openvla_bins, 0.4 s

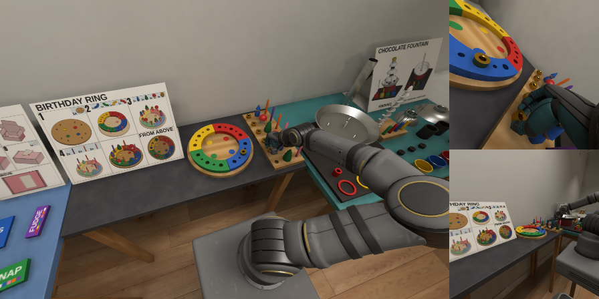R 190 -3 755, 0 63 78, -31 -74 60, 20, tips 13 22 105, 18 55 105, 3 54 106. Base. Camera 617, 0 -63 -78

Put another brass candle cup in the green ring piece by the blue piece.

128 128 128 128 128 128 14 128 130 127 128 127 128 128 128 127 128 128 128
